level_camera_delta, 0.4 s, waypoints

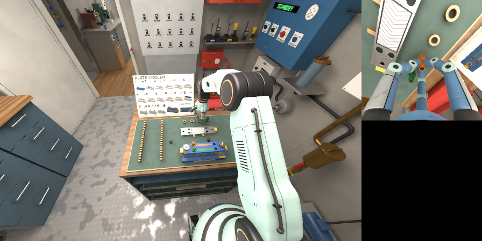R 136 618 576, 1 100 0, -9 0 100, 9, tips 0 -11 146, 11 6 146, -12 7 146. Base. Head -5 49. Camera 680, 0 75 66, 100 0 0

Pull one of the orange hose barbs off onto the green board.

R500507500500500500491t500515492i481490488m520488487 B500500500
